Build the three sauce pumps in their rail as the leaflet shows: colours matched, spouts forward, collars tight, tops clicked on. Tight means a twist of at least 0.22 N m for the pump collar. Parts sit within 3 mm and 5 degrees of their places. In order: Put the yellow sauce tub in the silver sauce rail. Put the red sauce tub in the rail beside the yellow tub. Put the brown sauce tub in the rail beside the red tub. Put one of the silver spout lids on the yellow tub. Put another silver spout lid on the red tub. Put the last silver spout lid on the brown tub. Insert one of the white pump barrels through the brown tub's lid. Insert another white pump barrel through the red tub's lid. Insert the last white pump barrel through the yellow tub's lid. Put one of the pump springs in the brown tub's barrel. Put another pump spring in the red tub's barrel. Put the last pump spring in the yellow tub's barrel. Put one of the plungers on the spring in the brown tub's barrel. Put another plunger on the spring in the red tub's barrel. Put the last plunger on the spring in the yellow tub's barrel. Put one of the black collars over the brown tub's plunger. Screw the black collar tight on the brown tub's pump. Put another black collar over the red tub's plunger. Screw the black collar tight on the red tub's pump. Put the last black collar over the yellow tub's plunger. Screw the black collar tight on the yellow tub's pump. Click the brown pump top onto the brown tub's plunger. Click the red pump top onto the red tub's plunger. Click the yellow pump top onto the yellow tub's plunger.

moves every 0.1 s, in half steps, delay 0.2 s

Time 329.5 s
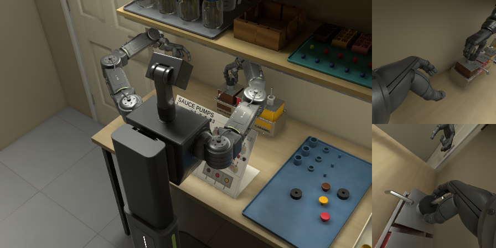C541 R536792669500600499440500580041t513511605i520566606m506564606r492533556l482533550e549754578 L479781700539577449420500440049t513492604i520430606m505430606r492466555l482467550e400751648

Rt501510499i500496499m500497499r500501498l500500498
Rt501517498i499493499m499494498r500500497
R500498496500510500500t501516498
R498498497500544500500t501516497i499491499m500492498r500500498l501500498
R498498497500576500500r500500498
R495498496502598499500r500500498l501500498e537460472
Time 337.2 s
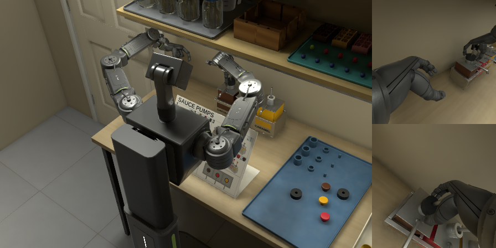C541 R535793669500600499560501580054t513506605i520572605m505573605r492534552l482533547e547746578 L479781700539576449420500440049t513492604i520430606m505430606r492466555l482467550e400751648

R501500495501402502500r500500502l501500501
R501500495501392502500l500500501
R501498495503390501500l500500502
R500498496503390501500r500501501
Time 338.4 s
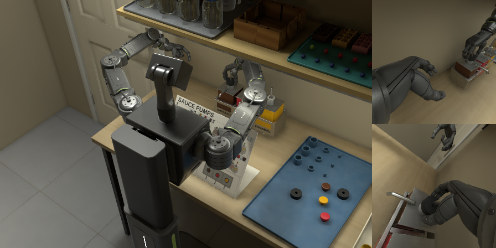C541 R535793669500600499440500580054t513506605i520572605m505573605r492534556l482533550e549755578 L479781700539576449420500440049t513492604i520430606m505430606r492466555l482467550e400751648

Rt500505500i500495500m500495500
hold
Rt499505500i500495500m500495500
Rt499504500i500495500m500495500
Rt500504500i500495500m500499500
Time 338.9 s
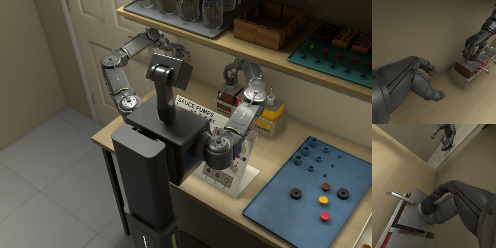C541 R535793669500600500440500580047t513509605i520569605m505569605r492534556l482533550e549754578 L479781700539576448420500440049t513492604i520430606m505430606r492466555l482467550e400751648

Rt500499500i499500500
Rt501505499i499498499m500497499
Rt501510498i499495499m500494498r500500497l500500498
Rt501515498i499492499m500492498l501500498
hold
R500498496500526500500t501514498i499491499m500491498r500500498l501501498
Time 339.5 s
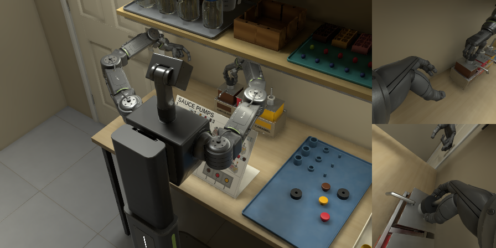C541 R535793669500600500440500580041t513513604i520566605m505567605r492534554l482533549e549754578 L479781700539576448420500440049t513492604i520430606m505430606r492466555l482467550e400751648

R498498497500560500500r500500498l500500498
R498498497500590500500r500500498l500500498
R497496495502604499500r500500498l500500498
R495496496503608501500
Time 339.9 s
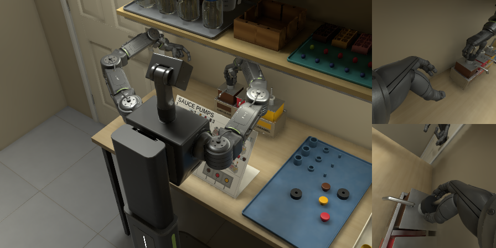C541 R535793669501600499457501591040t512513604i520565605m505566605r492534551l483533546e552754576 L479781700539576448420500440049t513492604i520430606m505430606r492466555l482467550e400751648

R495496496503610501500t501515498m500492499r500500498l500500498e476448510
R498496497503610501500e456462524
R499496498502610499500e444494535
R499496498502586499500t503515497r500501499l500501499e450514534
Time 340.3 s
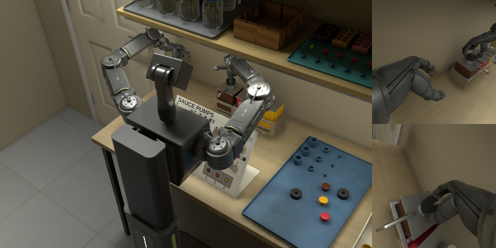C541 R535793669500600499518501598040t511513604i520565605m505566605r492534549l482533544e555746574 L479781700539576448420500440049t513492604i520430606m505430606r492466555l482467550e400751648

R498496497502552499500e466518525
hold
hold
Rt504515498r499501499l500501500
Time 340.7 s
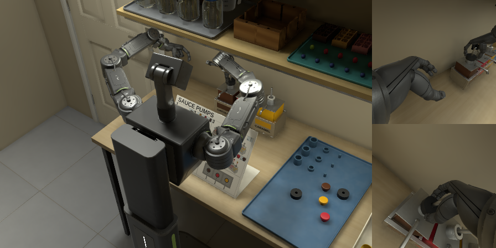C541 R535793669500600500559500581040t511513604i520565605m505565606r492535548l482534543e548745578 L479781700539576448420500440049t513492604i520430606m505430606r492466555l482467550e400751648

hold
hold
Rt503514498i499493499m500494498r500501499
Rt501506499i500497499m500497499
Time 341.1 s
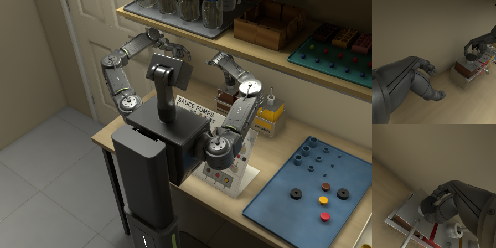C541 R535793669500600500560500580040t512513604i520565605m505565606r491536547l482535543e547746578 L479781700539577448420500440049t513492604i520430606m505430606r492466555l482467550e400751648

Rt500499500i500501500m500501500r500499500
Rr500499500
Rt500498500i500501500m500501500
Rt500498500i500502500m500502500
Rt501496500i500504500m500504500
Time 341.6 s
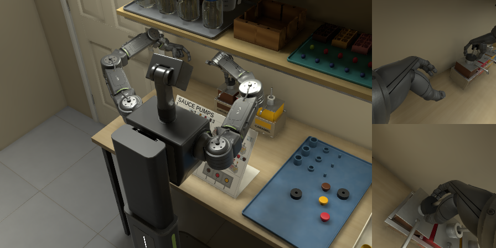C541 R535793669500600500560500580044t511511604i520567605m505568606r491535547l482535543e547746578 L479781700539576448420500440049t513492604i520430606m505430606r492466555l482467550e400751648

Rt501495500i500505500m500506500r500498502l501498502
Rm500504500r500499505l500499502
Rl500499505
Rr500500503l500499504
R502498496500476500500r500500502l500500502
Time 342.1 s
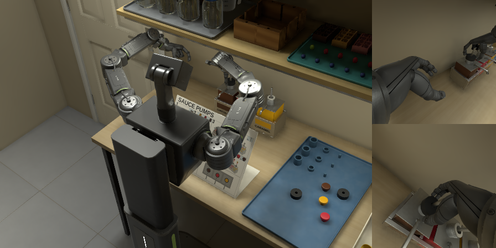C541 R535792669500600500560500580054t512506604i520572605m505573606r492534550l482534545e547746578 L479781700539576449420500440049t513492604i520430606m505430606r492466555l482467550e400751648

R502498496500440500500r500500502l500500501
R504498495500410500500l500500501
R504498495501394502500r500500502l501499502
R504498495501390502500
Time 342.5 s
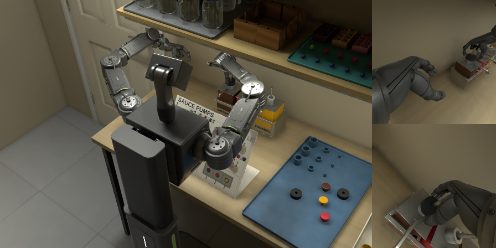C541 R535793669501600499544501590054t512506604i520572605m505573606r492534553l482533548e549746577 L479781700539576448420500440049t513492604i520430606m505430606r492466555l482467550e400751648

R502496496502390503500
R502496499502390503500
R503498498501390502500t500501500e452520533 Le505500501
R501500497503414501500e446504534
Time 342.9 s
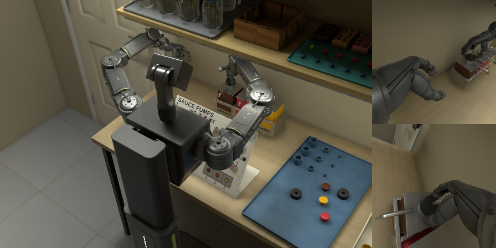C541 R535792669500600499482502598054t512506604i520572605m505573606r492534555l482532550e556752574 L479781700539577449420500440049t513492604i520430606m505430606r492466555l482467550e400751648

R500498496504448502500
hold
hold
hold
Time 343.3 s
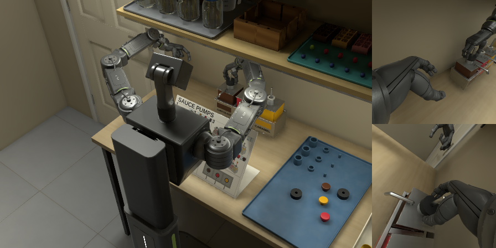C541 R535792670500600499441500581054t512506604i520572605m505573606r492534555l483532550e549755578 L479781700539576448420500440049t513492604i520430606m505430606r492466555l482467550e400751648

hold
Rt500504500i500495500m501496499
Rt500505500i500494500m501495499
Rt500505500m500495500
Rt500505500i500495500m500495500
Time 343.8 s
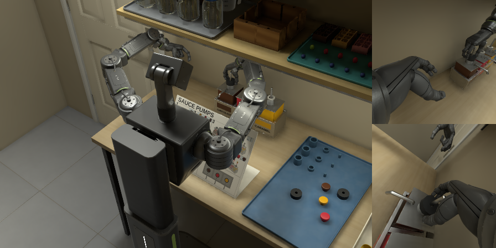C541 R536792669499600500440500580052t512507604i520571605m505572605r492534555l483532550e549755578 L479781700539576449420500440049t513492604i520430606m505430606r492466555l482467550e400751648

Rt500504500i499500500m500495500
Rt500504500m500495500
R500498496500512500500t500502500i500498500m500499500
R499500494499544498500t501508499i500494500m500497499r500500499l500501499
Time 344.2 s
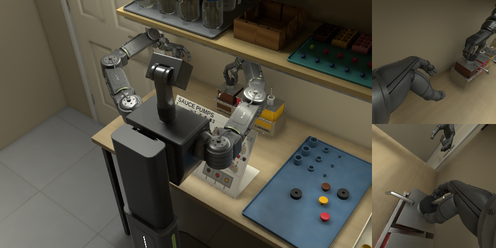C541 R535792670499600500440500580042t512512604i520567605m505566605r492534555l483532550e549755578 L479781700539576448420500440049t513492604i520430606m505430606r492466555l482467550e400751648

R499500494499576498500t501514498i500492499m500494498r500500497l500500498
R498502492502598499500t502515497m500493498e539462472
R496502493503606501500t502516497i499491499m500492498l501500498e516448484
R496502493503610501500r500500498l501500498
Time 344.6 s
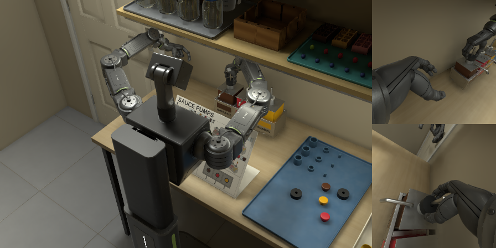C541 R535792669501600499464502593039t511514604i520566605m505565605r492534553l482533549e553754576 L479781700539576448420500440049t513492604i520430606m505430606r492466555l482467550e400751648

R497502495501612502500t504515498r500500498
R498500497500612500500r500500498l500500498e452484528
R499500498502600499500e447512536
R499500498502568499500r500500498l500500498e459522529
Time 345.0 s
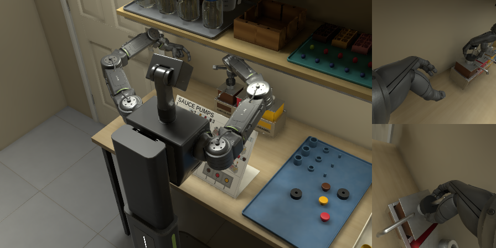C541 R535793669500600499527501596039t511514604i520566605m506565605r492534551l483533546e554745574 L479781700539576449420500440049t513492604i520430606m505430606r492466555l482467550e400752648

R498500497502536499500
hold
hold
Rt504516497r500501499l500501499
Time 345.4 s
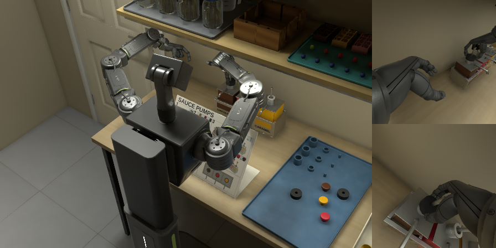C541 R535793669500600500560500580039t512514604i520565605m506564605r492533549l483533544e548746578 L479781700539576448420500440049t513492604i520430606m505430606r492466555l482467550e400752648

Rt504515498i499493499m499494499
Rt502507500i499497500m500497500
Rt500499500i500501500m501500500r500499501l500499501
Rm501501500
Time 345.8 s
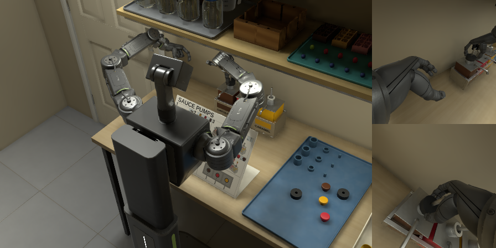C541 R535793669500600500561500579039t512514604i520566605m505565605r492534548l482533543e548746578 L479781700539577449420500440049t513492604i520430606m505430606r492466555l482467550e400752648

Rt500498500i500501500m500501500
Rt500498500i500502500m500502500
Rt500496500i500504500m500504500
Rt501494500i500505500m500507500r500500503l500500502
Rt501496500m500505500
Rm500502500
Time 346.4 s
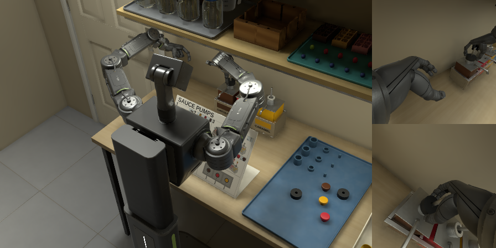C541 R535793669500600500561500579046t511510605i520569606m506568605r492533549l482532544e548746578 L479781700539576448420500440049t513492604i520430606m505430606r492466555l482467550e400752648

Rr500500502l500501503
R501500497500474500500
R499500498498438501500r500500502
R501500497498408501500r500501502l500500502
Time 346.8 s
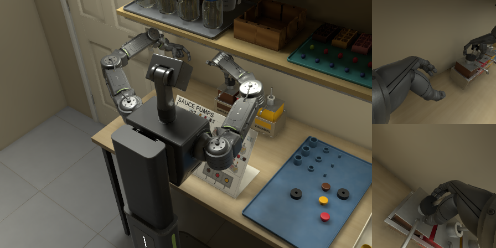C541 R535793669500600500561500579054t512506605i520573606m506573605r492533552l482533547e548746578 L479781700539576449420500440049t513492604i520430606m505430606r492466555l482467550e400752648

R503498498501396502500r500501502
R503498498503390501500e527534487
R502496499503390501500
R499494498504388502500
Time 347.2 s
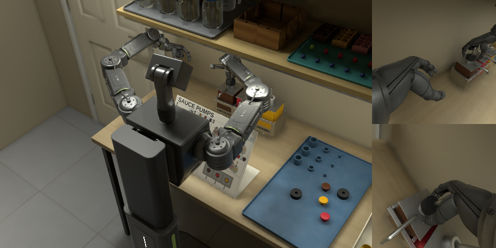C541 R535793669500600498522502598054t512506605i520573606m506573605r492534555l482533550e554750575 L479781700539576449420500440049t513492604i520430606m505430606r492466555l482467550e400752648

R501498497502390503500e450524534 Le506500503
R501498497502414503500e442508536
Le506502503
R498496497503478501500
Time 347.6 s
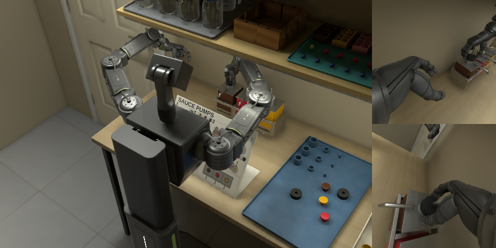C541 R535793669500600498459502591054t512506605i520573606m506573605r492534555l482533550e553755576 L479781700539576449420500440049t513492604i520430606m505430606r492466555l482467550e400752648

R499500494
hold
hold
Rt500504500i500497500m500496500
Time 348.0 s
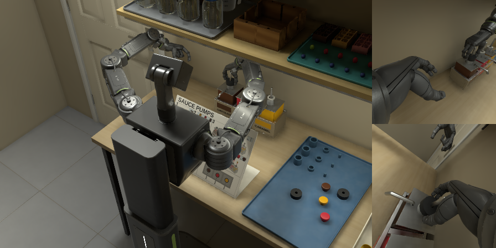C541 R535793670500600499440500580054t512506605i520573606m506573605r492534555l482533550e548755579 L479781700539576449420500440049t513492604i520430606m505430606r492466555l482467550e400752648

Rt500505500i500496500m500495500
Ri500496500m500495500
Rt500504500i500495500m500495500
Rt500499500i500495500m500495500
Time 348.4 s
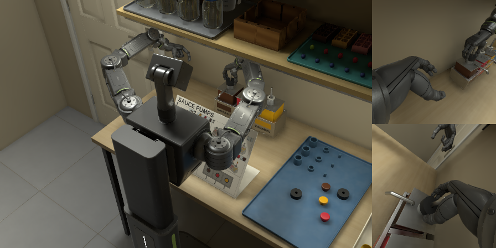C541 R535793670500600499440500580047t512510605i520570606m506569605r492534555l482533550e548755579 L479781700539576448420500440049t513492604i520430606m505430606r492466555l482467550e400752648

Ri500495500m500495500
Ri500494500m500499500
Rt500502500i500499500m500499500
Rt501509499i499497499m500497499r500500499l501500499
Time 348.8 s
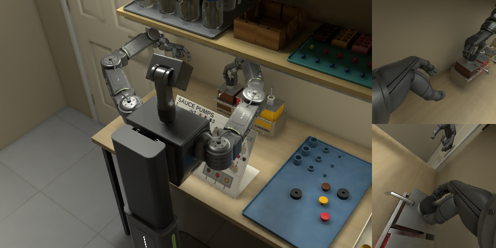C541 R535793670500600499440500580043t512509605i520564606m505564606r492534555l482533550e548755579 L479781700539576448420500440049t513492604i520430606m505430606r492466555l482467550e400752648

Rt501515498i499495498m500494498r500500497l501500498
R501498495500512500500t501516498i499492499m500493498
R500498493500544500500t501516498i499491499m500491498l500500498
R500498493500578500500r500500498l500500498e551478468
R499500491500598500500r500500498e541460471
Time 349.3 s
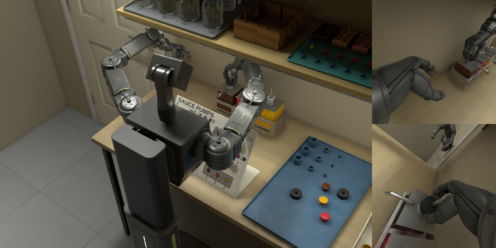C541 R535793670500600499441500581040t512511604i520564605m506563605r492534553l483533548e548755578 L479781700539577449420500440049t513492604i520430606m505430606r492466555l482467550e400752648

R499500491502606499500r500500498l501500498
R499500494502610499500
R500498496502612499500t503516498m499492498r500500498l500500498
R498498497502612499500e452482528
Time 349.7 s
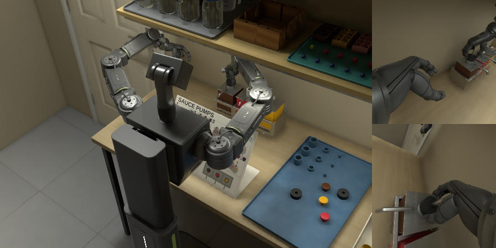C541 R535793669500600499486501599039t511511604i520563605m506563605r492534551l482533546e556750573 L479781700539577448420500440049t513492604i520430606m505430606r492466555l482467550e400751648

R498498497502600499500e448508533
R498498497502570499500t504515498r499501498l500501499e458518527
hold
hold
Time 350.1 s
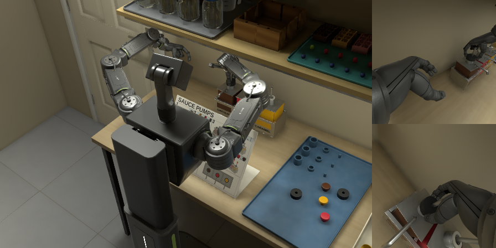C541 R535793669500600499548501588039t511512604i520563605m505563605r492534549l482533545e550745576 L479781700539576448420500440049t513492604i520430606m505430606r492466555l482467550e400751648

hold
Rr500501499l500501499
Rt503514498m500493498
Rt501506499i500496499m500497499
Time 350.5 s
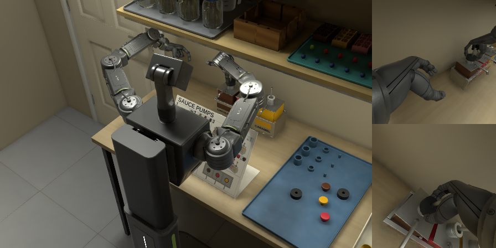C541 R535793669500600500561500579039t512511604i520563605m505563605r491535547l482534544e548747578 L479781700539577449420500440049t513492604i520430606m505430606r492466555l482467550e400752648

Rt500499500i500501500m500501500r500499501l500499501
Rt500499500
Rt500498500i500502500m500502500
Rt501498500i500502500m500502500
Rt501496500i500504500m500504500
Rt501496500i500507500m500508500r500500502l500500501
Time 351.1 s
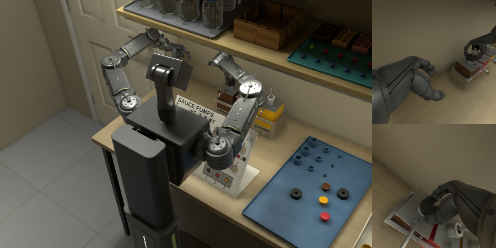C541 R535793669500600500561500579044t511509604i520566605m505565605r492534548l481534544e547747578 L479781700539576448420500440049t513492604i520430606m505430606r492466555l482467550e400752648

Rt501498500m501506500r500500505
Ri500503500l501499504
Rr500500502
R501500497500474500500r500500502
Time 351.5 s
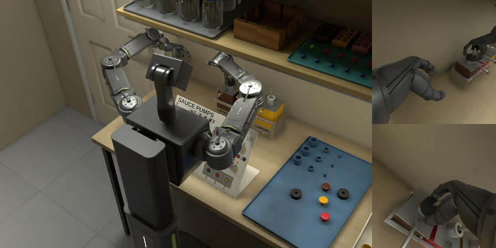C541 R535793669500600500561500579054t512506604i520572605m505572605r492534551l481534545e547747578 L479781700539576449420500440049t513492604i520430606m505430606r492466555l482467550e400752648

R501500497500438500500
R501500497500410500500r500500502l500500502
R502498496501396502500r500500502
R502496496501390502500
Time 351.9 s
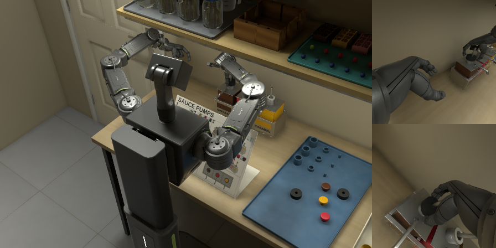C541 R535793669500600499544501590054t513506604i520572605m506573605r492534554l482533548e550747577 L479781700539576448420500440049t513492604i520430606m505430606r492466555l482467550e400752648

R502498496501388502500
R501498497502388503500
R501500497502390503500e454522532
R498498497504414502500e446502534 Le505494501
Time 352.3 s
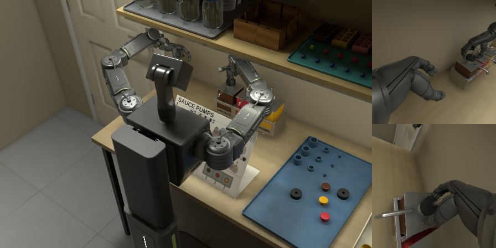C541 R535793669501600498482502598054t513506604i520572605m506573605r492534555l482533550e555753574 L479781700539577449420500440049t513492604i520430606m505430606r492466555l482467550e400752648

R498498497 Le506502503
R500496496503478501500
hold
hold
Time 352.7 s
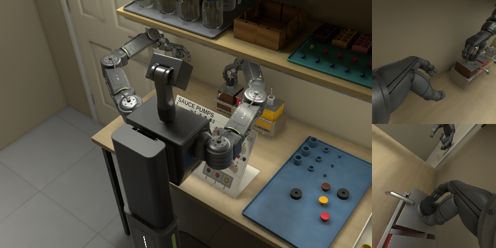C541 R535793670500600499441500581054t513506604i520572605m506573605r492534555l482533550e549755578 L479781700539576449420500440049t513492604i520430606m505430606r492466555l482467550e400751648

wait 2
Rt500505500i500497500m500496500
Rt500506500i500495500m500495500
Rm500495500
Rt500505500i500495500m500495500
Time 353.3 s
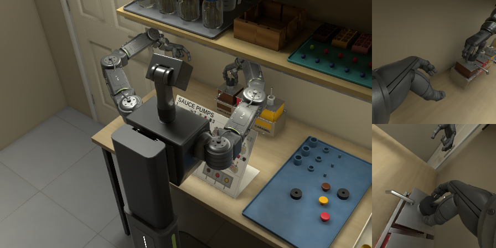C541 R535793670499600499440500580053t513507604i520572605m506572605r492534555l482533550e548755578 L479781700539576448420500440049t513492604i520430606m505430606r492466555l482467550e400752648

Rt500499500i500495500m500495500
Ri500495500m500495500
Ri500499500m500495500
Rt500505500i500498500m500498500
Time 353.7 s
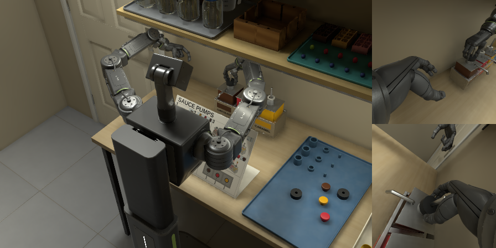C541 R535793669499600499440500580042t513511604i520566606m505565605r492534555l482533550e548755578 L479781700539577449420500440049t513492604i520430606m505430606r492466555l482467550e400752648

Rt500511499i499496499m500497498r500500498l500500499
Rt501517498i499493499m500494498l501500498
R499498494502512499500t501515498r500500497
R499498494501544497500t501509499i500495499m500495499l501500498
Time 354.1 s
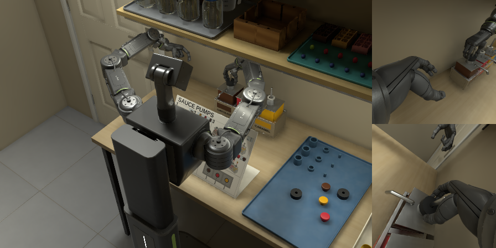C541 R535793670499600499440500580041t513511604i520564606m505563606r492534555l482533550e548755578 L479781700539576448420500440049t513492604i520430606m505430606r492466555l482467550e400752648

R499498494500578500500r500500498l500500498
R499498494500600500500t502510499i499495499r500500498l500500498
R496496493501608502500t502512498i499494499m499494498r500500498l500500498e514448485
R495496496503610501500t502514498i499493499m499493498r500500498
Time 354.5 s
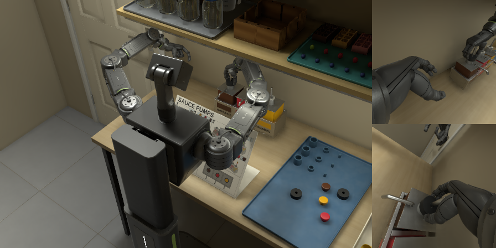C541 R535793669501600499457501590040t512511604i520564605m506563605r492534552l483533547e553754575 L479781700539576448420500440049t513492604i520430606m505430606r492466555l482467550e400752648

R497496495503610501500r500500498l500501498
R498496497502610499500t503514498r500501498e452482528
R498496497502600499500r500501498e445508537
R499496498502570499500t504514498l500501499e457518530
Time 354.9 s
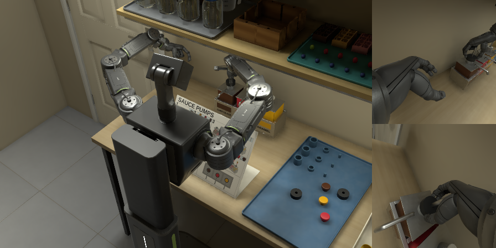C541 R535793669500600499519501598039t511512604i520564605m505563605r492534550l482533545e554746574 L479781700539577448420500440049t513492604i520430606m505430606r492466555l482467550e400751648

hold
hold
Ri499492499r500501499
Rt503511499i499494499m500495499
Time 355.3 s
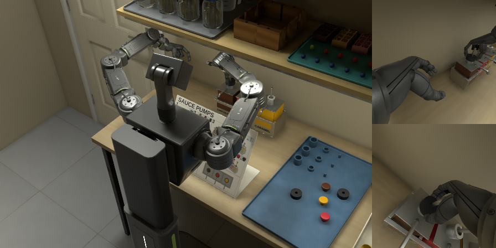C541 R535793669500600500560500580039t512512604i520564605m505563605r492535548l482535543e548747578 L479781700539576448420500440049t513492604i520430606m505430606r492466555l482467550e400751648

Rt502508499i499495499m500496499
Rt501504500i500498500m500498500
Rt500499500i501500500m500500499r500499500
Ri500501500m500501500
